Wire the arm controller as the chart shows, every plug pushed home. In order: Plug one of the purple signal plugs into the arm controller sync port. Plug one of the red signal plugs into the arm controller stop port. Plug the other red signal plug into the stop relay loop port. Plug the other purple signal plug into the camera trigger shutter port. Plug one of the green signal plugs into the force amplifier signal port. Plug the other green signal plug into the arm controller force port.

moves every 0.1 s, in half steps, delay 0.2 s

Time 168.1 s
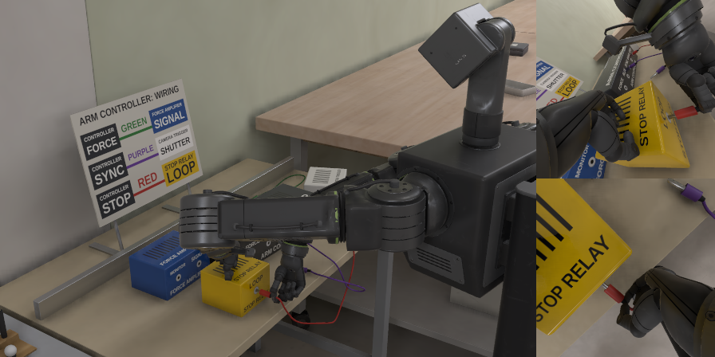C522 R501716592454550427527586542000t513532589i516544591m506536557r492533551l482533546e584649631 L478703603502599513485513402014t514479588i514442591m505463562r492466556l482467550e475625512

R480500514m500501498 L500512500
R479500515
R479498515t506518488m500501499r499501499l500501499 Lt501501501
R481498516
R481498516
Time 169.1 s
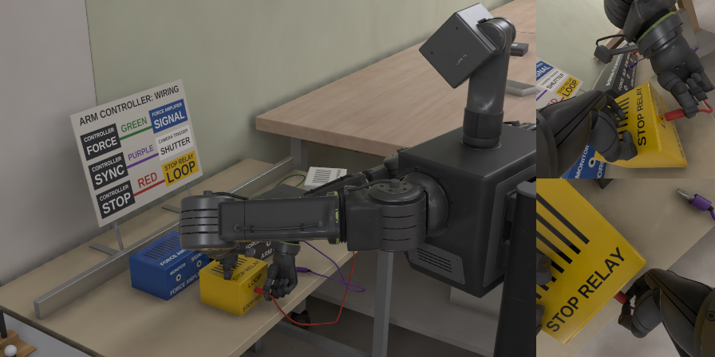C522 R497716594454550427527586542000t512533588i516544591m506538553r491534548l482535543e581649628 L478703603502599513484513402013t512478588i514442591m505463562r492466556l482467550e475625512

R506498501
R507498500 Lt503503502
Lt503503502
R504498500t505518489r500501499
Lt502503502
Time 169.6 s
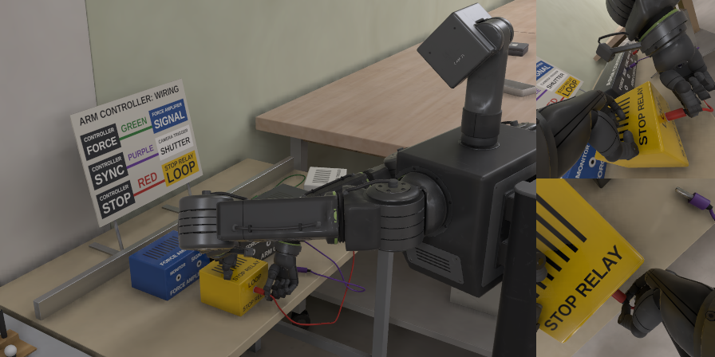C522 R498716594453550427527586542000t512533588i516543591m506538553r492535547l482535543e582649629 L477703604502599513484513402013t514478588i514442591m505463562r492466556l482467550e475625512

hold
Lt502504502
Rt505516491i504484488r500500501
Rt503506497i501495495m500499504r500500503l500499502
Rt502493502i499509500m500498506r500498507l501497504
Rt502487503i498515500m500499508r500499505l501498506
Rt502487503i498515501l500499504
Rt501488502i499509501m500501504r500500502l500500503
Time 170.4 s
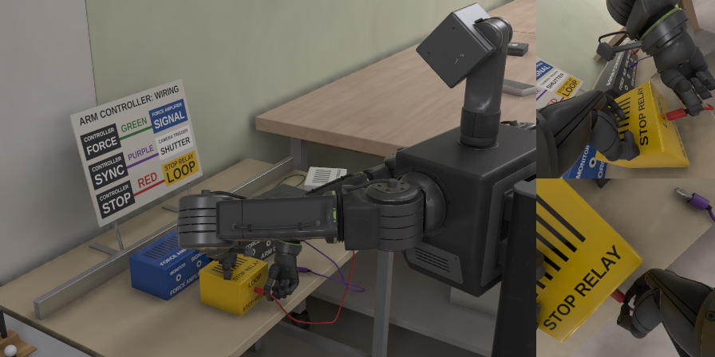C522 R498715594454550427527586542000t513530589i516548591m506536557r492534551l482533546e582649629 L477703604502599513484513402014t514479588i514442591m505463562r492466556l482467550e475625512

Rt500495500i499503501
Rt500500499i500499500r500500502
R506496506t500502499 L505506496
R516486516r500500501 L505490496
R523480528504498498500t500501500 L503470495t503504502
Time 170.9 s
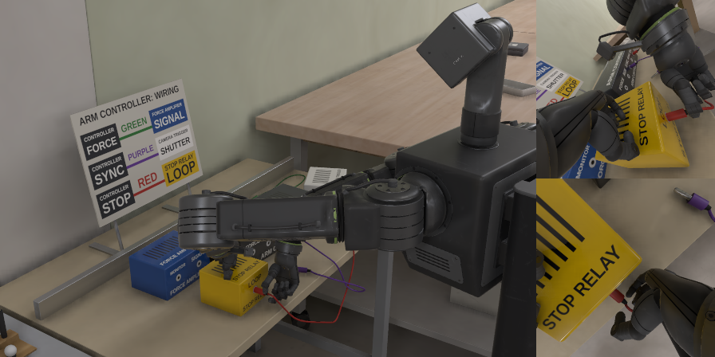C522 R498715594454550427527586542016t514519591i514559592m506537562r492534555l482533550e583649629 L477703604502599513484513402014t514479588i514442591m505463562r492466556l482467550e475625512

R530480536510496494500 L503448490t502504501
R533484543520494491500 L504432477t499499501
R532490547528490489500e500462516 L509424458
R531492549536488487500 L508424444t498497501
R531494553540488484500 L508430440
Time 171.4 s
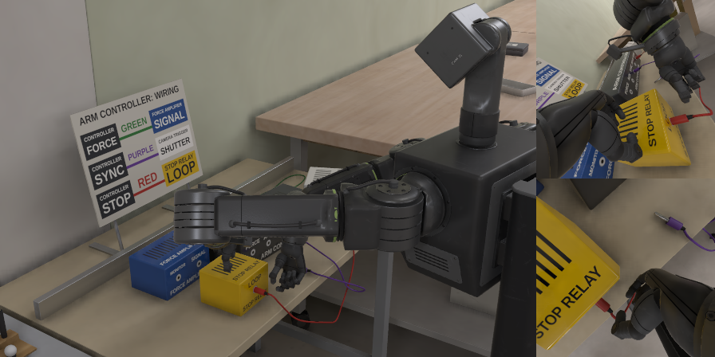C522 R503712602458558430529582550014t514520591i514558592m506537562r492534555l482533550e586646634 L477694601502599514485514402017t516482590i514442591m505463562r492466556l482467550e474620508

R531496553541488482500 L508440447e505468440
R533496554541488482500 L509454458e505480456
R533496554540488484500e486464501 L508470475
R533496554540488484500e480454498 L505484487
R533498554541488482500e474456494
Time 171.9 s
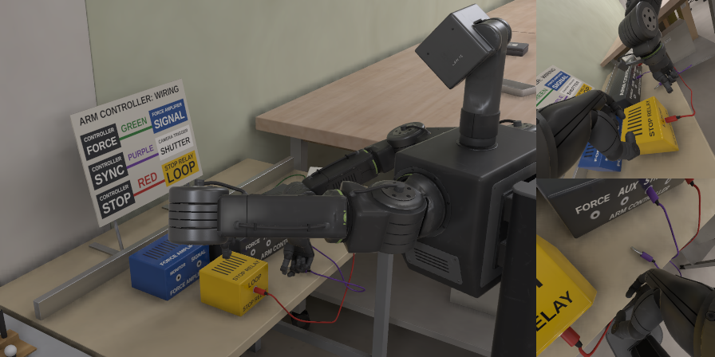C522 R511712614472581448532559574014t514520591i514558592m506537562r492534555l482533550e585637637 L478681590502599514485515402015t514479591i514442591m505463562r492466556l482467550e474612494

R533498554541488482500
R533498554541488482500
R532498552541486482500
R531498549540488484500e479484488
R531498546537488485500e476478486
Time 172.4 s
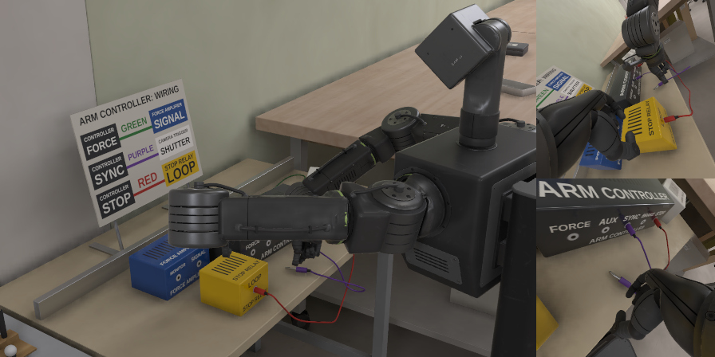C522 R518712628488596473530529591014t514520591i514558592m506537562r492534555l482533550e581628636 L478680589502599514485514402015t514479591i514442591m505463562r492466556l482467550e475612491

R526498541533490487500e477474484 Le500494504
R520498533525492489500
R515498521517496491500
R510500511509498496500
hold
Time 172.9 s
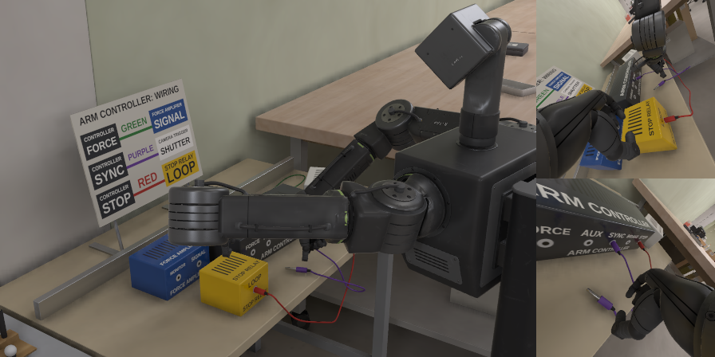C522 R524712638499600497524503597014t514520591i514558592m506537562r492534555l482533550e578623634 L478680589502599514485514402015t514479591i514442591m505463562r492466556l482467550e475611491

hold
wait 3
R504498498
R507498497 L506498501
hold
hold
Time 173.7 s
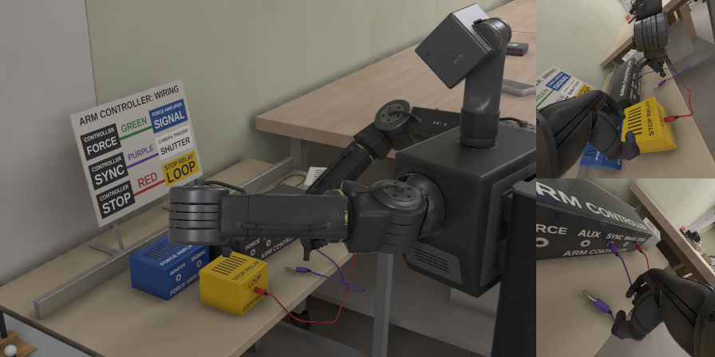C522 R525712639500600500523500597014t514520591i514558592m506537562r492534555l482533550e577623634 L478680589502599514485514402015t514479591i514442591m505463562r492466556l482467550e475611492

hold
R496516502500496500500
R491532504500494500500
R490546506500492500500
R490546506499492502500
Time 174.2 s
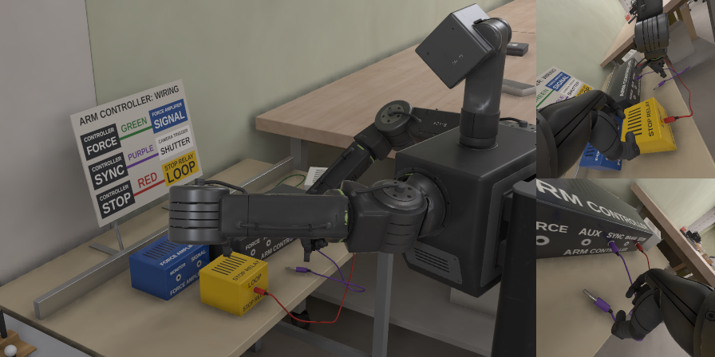C522 R524714639500600500522500598014t514520591i514558592m506537562r492534555l482533550e577624634 L478680589502599514485514402015t514479591i514442591m505463562r492466556l482467550e475611492

R493542503499494502500
R499534502
R502528501e489522487
R502524501
R503516499
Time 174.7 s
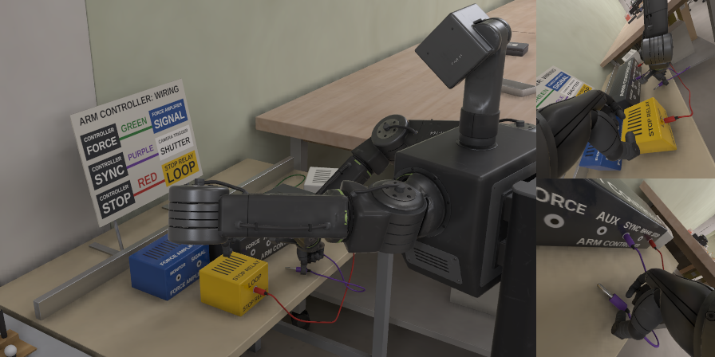C522 R522723640500600500518500598014t514520591i514558592m506537562r492534555l482533550e575631631 L478680589502599514485514402015t514479591i514442591m505463562r492466556l482467550e475611492

hold
hold
R503502499t500502500i500498501
R503500499t500505500i500496501
hold
R503498499i500496501
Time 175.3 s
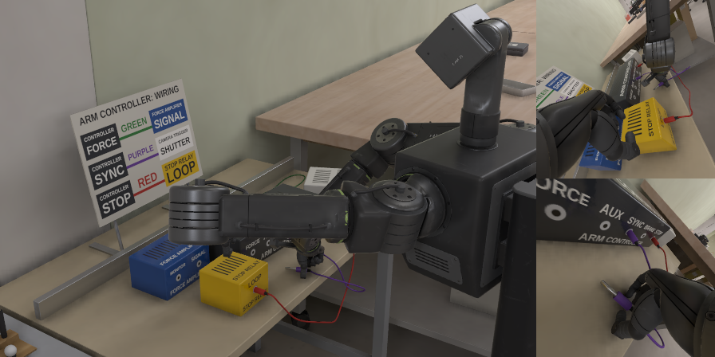C522 R522726640500600500518500598013t514521590i514557591m506537562r492534555l482533550e575633630 L478680589502599514485514402015t514479591i514442591m505463562r492466556l482467550e475611492

Rt500502500i500496501
Ri500495500
Rt500502500i500495500
Rt500503500i500495500
Rt500502499i500498499
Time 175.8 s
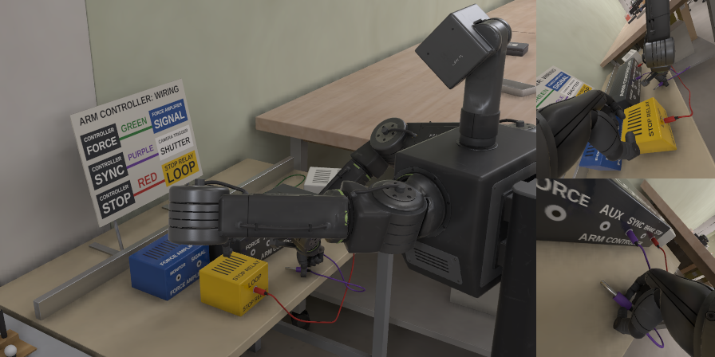C522 R522726640500600500518500598005t514526591i515550592m506537562r492534555l482533550e575633630 L478680589502599514485514402015t514479591i514442591m505463562r492466556l482467550e475611492

Rt501508496i501493496m500500498r500500498l500500498
Rt502513492i503488492m500500497
Rt502514492r500500498l501500498
Rt502515493i503486493m500500497r500500498l501500498
Rt502514494r500500498
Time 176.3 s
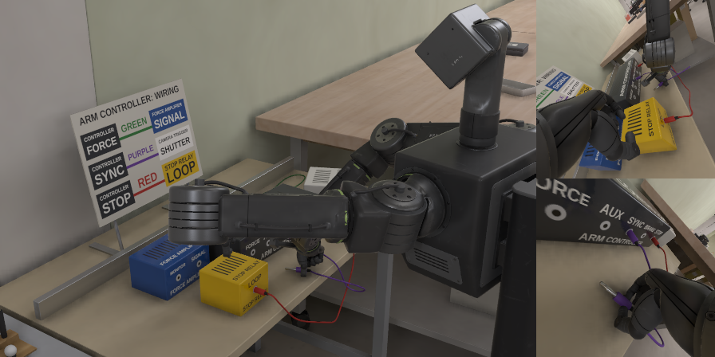C522 R522726640500600500518500598002t515528589i515548591m506537560r492534553l482533548e575633630 L478680589502599514485514402015t514479591i514442591m505463562r492466556l482467550e475611492

Rm500500497r500500498l500500498
Rt502514493i503486492r500500498l500500498
hold
Rm500500498r500500498l500500498
hold
R503496499m500500498r500500498l500501499
R503484499
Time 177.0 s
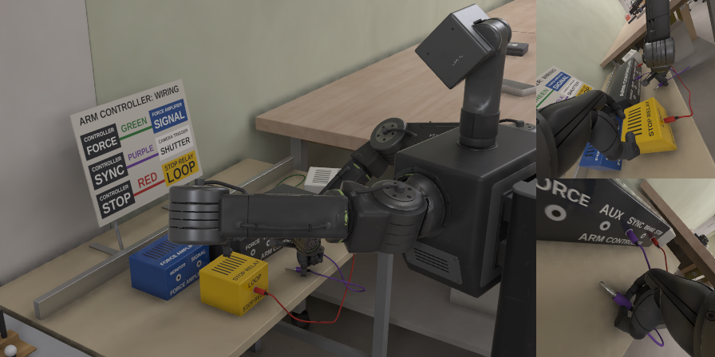C522 R522726640500600500518500598002t515528590i515548592m506537556r492534550l482533545e575633630 L478680589502599514485514402015t514479591i514442591m505463562r492466556l482467550e475611492

R503470502i503486491m500501498r500501499l500501499
R507460504497500501500
R515458506495498501500
R531452518487498502500r499501499l500501499
R549446531480498502500e563450554
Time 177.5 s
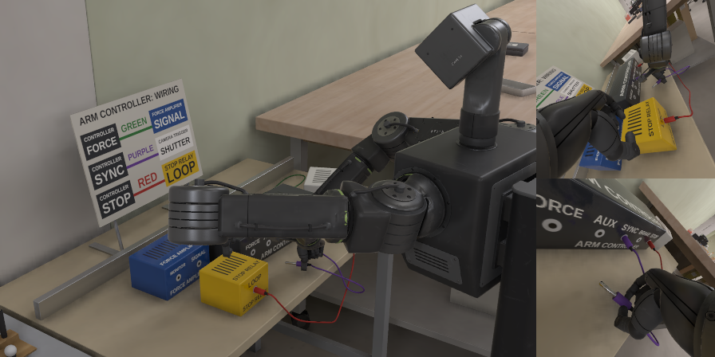C522 R523720640500600499518501598002t515528590i515548592m506538553r492535548l482534543e576630631 L478680589503599514485514402015t514479591i514442591m505463562r492466556l482467550e475611492

R568438546472500504500e589440565
R582430554464500506500e615436569 Le500498504
R591426559461500507500e631442562
R591424559459498506500
R587428557462498505500
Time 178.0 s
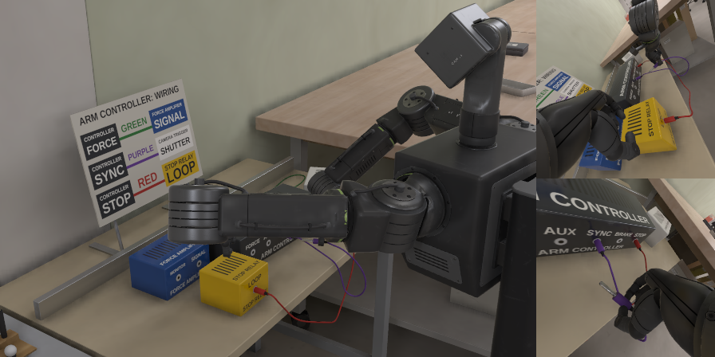C522 R535707648496598480517520597002t515528590i516548592m506538553r491536547l482535542e592618644 L478680589503599514485514402015t514479591i514442591m505463562r492466556l482467550e475611492

R577434551465498505500
R561448541472500504500 L501500498
R544462528479500504500
R526478515487500502500
hold
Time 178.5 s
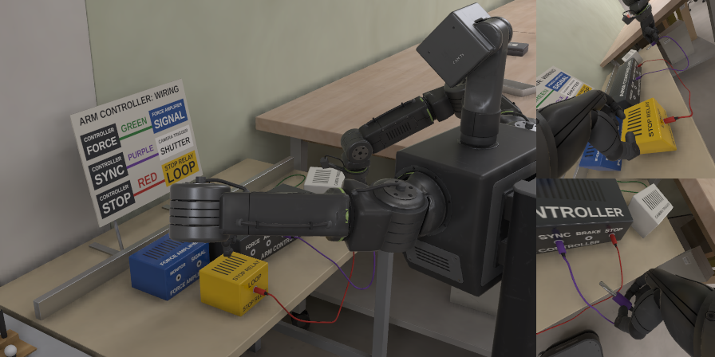C522 R552693658492589456514545588002t515528590i516548592m506538553r491536547l482535542e620610651 L479680589502599514485514402015t514479591i514442591m505463562r492466556l482467550e475610492

hold
hold
hold
B504495500
B512486500
B520477500
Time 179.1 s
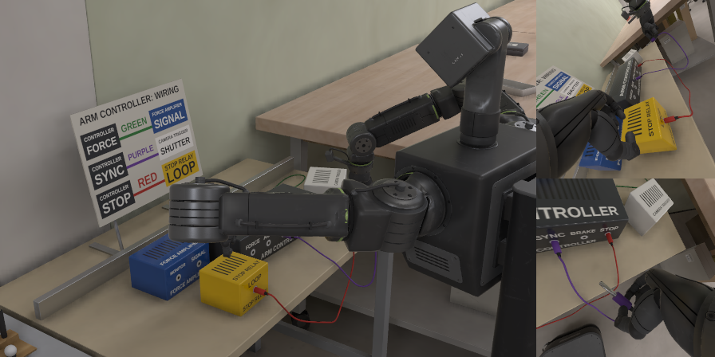C522 R554691660492587452514548586002t515528590i516548592m506538553r491536547l482535542e624610651 L478680589502599514485514402015t514479591i514442591m505463562r492466556l482467550e475610492

B527469500
B533461500
B538456500
B540454499
B541453499
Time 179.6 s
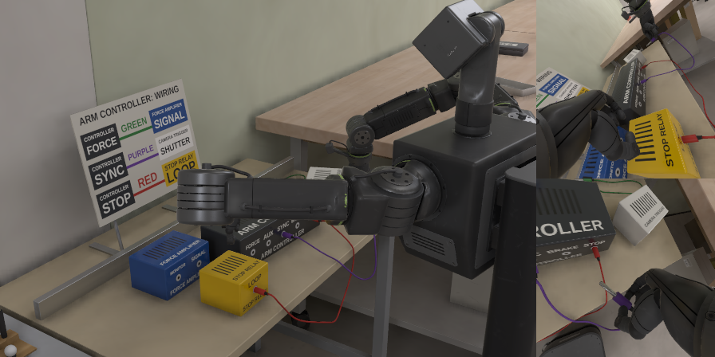C522 R556691678492588452514548586002t515528590i516548592m506538553r491536547l482535542e626610670 L480680607503599514485514402015t514479591i514442591m505463562r492466556l482467550e476610511

R502498497 B540453500
B537456500
B533462500
B527469500
B520477499
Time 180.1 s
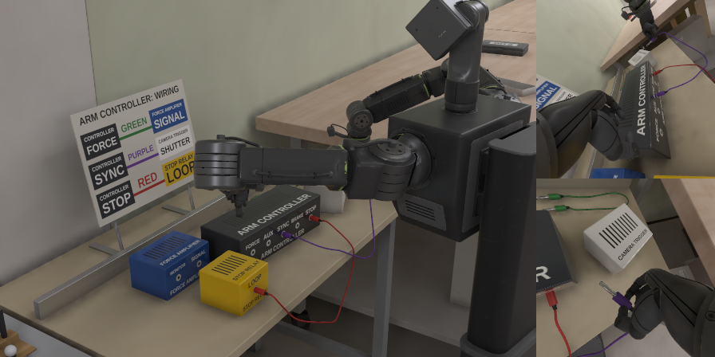C522 R559691712492587452514549586002t515528590i516548592m506538553r491536547l482535542e629610703 L484680641502599514484514402015t514479591i514442591m505463562r492466556l482467550e480610543

B512486499
hold
hold
B500500500
hold
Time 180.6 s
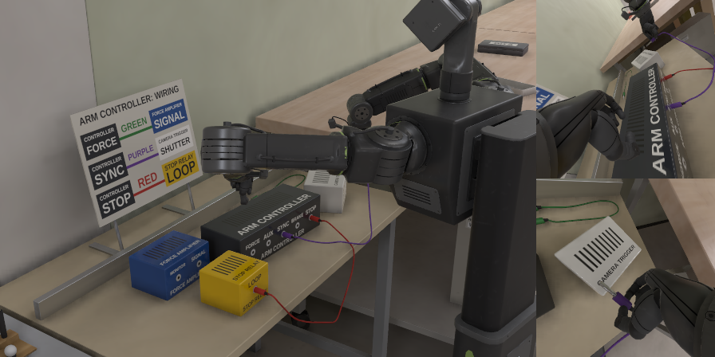C522 R561691726492587452514549586002t515528590i516548592m506538553r491536547l482535542e631610717 L485680656502599514484514402015t514479591i514442591m505463562r492466556l482467550e481610558

hold
hold
hold
hold
hold
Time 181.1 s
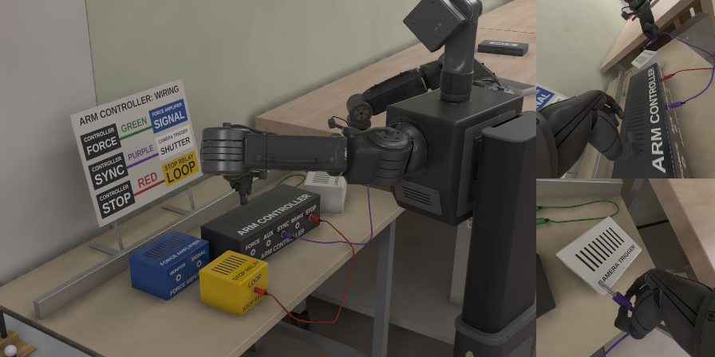C522 R561691726492587452514549586002t515528590i516548592m506538553r491536547l482535542e631610717 L485680655503599514484514402015t514479591i514442591m505463562r492466556l482467550e481610558

R512510500497500501500 L512502514500498500500e498502520
R523526504492500502500 L525508536500494500500e495504539
R540546507485500502500 L542512562500490500500
R552560510482502503500 L554516581500488500500
R563572512477502503500 L562518595500486500500
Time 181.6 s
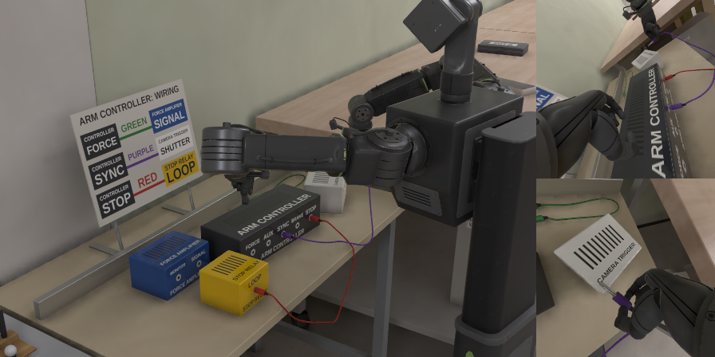C522 R562693726492587451514550585002t515528590i516548592m506538553r491536547l482535542e632611717 L486680658502599514486514402015t514479591i514442591m505463562r492466556l482467550e481611561

R567576512476502504500 L568520601502486501500
R566572511476502504500 L568522604502484501500
R558564509479502504500 L568522604502484501500
R544548508485500502500 L566522605502482501500
R530534504490500501500t502513494i503486490r500501500 L566522605502482501500e540546608
